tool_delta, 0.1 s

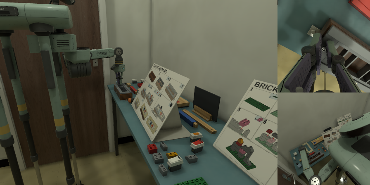R -156 357 1329, 0 100 0, 78 0 -62, 8. Base. Camera 1184, 0 32 95, 100 1 0

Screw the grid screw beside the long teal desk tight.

R500500502500500502492 B500500500
